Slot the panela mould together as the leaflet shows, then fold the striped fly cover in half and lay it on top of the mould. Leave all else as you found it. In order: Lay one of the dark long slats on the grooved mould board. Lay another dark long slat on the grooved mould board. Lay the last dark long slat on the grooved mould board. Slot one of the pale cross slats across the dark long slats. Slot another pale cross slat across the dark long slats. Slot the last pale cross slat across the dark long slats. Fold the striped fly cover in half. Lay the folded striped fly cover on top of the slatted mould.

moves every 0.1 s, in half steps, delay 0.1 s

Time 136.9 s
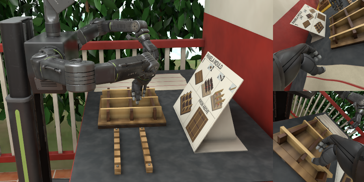C520 R497628568495600497479501598028t513519605i518560605m504559605r490560602l477562592e453580498 L514615672501600500440501580028t512481605i518441606m503440605r490440602l477439592e442577736

R500494504501506497500t500496500i500504500m500504500r500504500l500504500 L499500498500496500500t500503500i500496500m500497500r500496500l500496500
R505486511502514495500t500490500i500509500m500510500r500510500l501508500 L503500497500492500500t500509500i500491500m500491500r500491500l500491500
R509474520503526492500t500487500i500513500m500513500r500513500l500513499 L506500495500486500500t500513500i500487500m500487500r500487500l500488500
R513464527504536489500 L509502496498482501500
R515466533505544491500 L512502497497480499500
R517474536504546494500 L512504497499478498500l500498499
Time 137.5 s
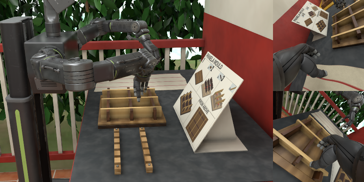C520 R500623573500600500499500600055t513506605i518573605m504573605r490573602l477575591e452578497 L516616672501600499432501574054t512494605i518427606m503427605r489427602l477426592e443577735

R519484537503548497500e503478505 L512504497500478500500
R521490536503548497500 L514504496500478500500
R521492536501548497500 L514502498500478500500
R522492538504548498500 L514502498500478500500
R520492539502548499500 L514502498500478500500
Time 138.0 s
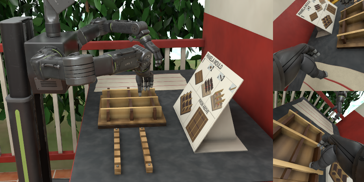C520 R504621579501600500528500596056t513505605i518573605m504573605r490574602l477575591e453574499 L518617671501600500423501564055t512495605i518427606m503427605r489426602l477427592e444576735

R521496541502548499500 L514502496499476498500
R522496538502548499500 L514502496499476498500
R520498539502548499500e525464530 L514504496499478498500e512488492
R520496539502548499500 L512504497500478500500
R521496541502548499500 L512504497500478500500
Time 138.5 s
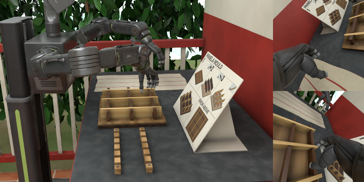C520 R508620587501600501557499582056t513505605i518573605m504573605r490574602l477575591e457568504 L522617671501600499414501551055t512495605i518427606m503426605r489426602l477427592e446575734

R521496541501548497500 L512504497500478500500
R523498540501548497500 L514504496500478500500
R523498540501548497500 L514506496502478499500
R525500539502548499500 L513506494500478500500
R526498541502548499500e539476559 L513504494500478500500
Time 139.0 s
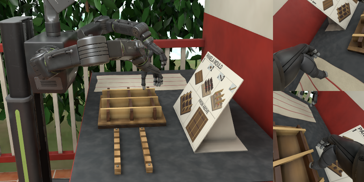C520 R514620596501600501582498557056t513505605i518573605m504573605r490574602l477575591e464562513 L525619670501600500407501536055t512495605i518427606m503426605r489426602l477427592e449573732

R526498543500548500500 L515502493500478500500
R526498545500548500500 L513502494502478499500
R526498545500548500500 L513502494499478498500
R526498545500548500500 L513502494499478498500
R525498544500548500500 L513502494499478498500
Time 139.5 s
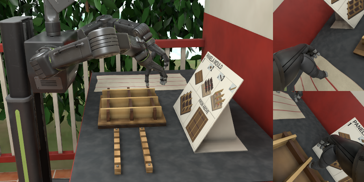C520 R519620604501600500595499531056t513505605i518573605m504573605r490574602l477575591e472559526 L527620669501600499403501524055t512495605i518427606m503426605r489426602l477427592e453572730

R525498539500544500500 L512502497500478500500
R522498534500538500500e523490569 L510502498500482500500
R517498527497530499500 L509502496500486500500
R513498518497522499500 L505502496500490500500
R508498512499514498500 L503500497
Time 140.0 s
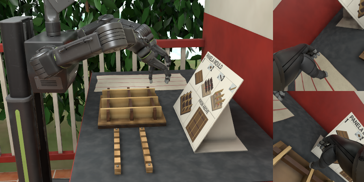C520 R523620611500600499600500506056t513505605i518573605m504573605r490574602l477575591e476557539 L530620669501600499401501512055t512495604i518427606m503426605r489426602l477427592e455571728

L499498498502496499500
L499498498
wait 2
R497500499
hold
Re503498503 Le503490497
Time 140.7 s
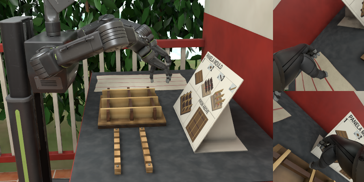C520 R524620612501600499600499503056t513505605i518573605m504573605r490574602l477575591e477557540 L530621669501600500401501510055t512495605i518427606m503426605r489426602l477427592e456571727

Re505492502 L498500496e504484498
Re508488503 Le505478497
Re509484505 Le506476499
R498502496e511480506 L497500499e506472499
Re511478506 Le508468498
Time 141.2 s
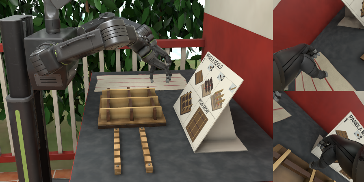C520 R524620612501600499600499503056t513505605i518573605m504573605r490574602l477575591e478554541 L530621668501600500401501510055t512495605i518427606m503426605r489426602l477427592e456567727

Re512476508 Le508464498
Re512476508 Le510464498
Re513476509 Le512464497
R497498499e513476509 Le511462495
Re513476509 Le511462495
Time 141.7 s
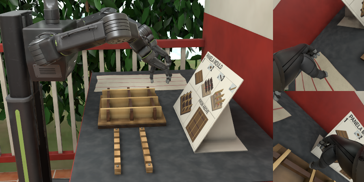C520 R524620611501600499600499503056t513505605i518573605m504573605r490574602l477575591e480549542 L530621668501600500401501510055t512495605i518427606m503426605r489426602l477427592e458560727

Re510478508 Le511464495
Re510480508 Le511468495
Re508484507 Le509474496
Re507486506 L497496497e509478496
hold
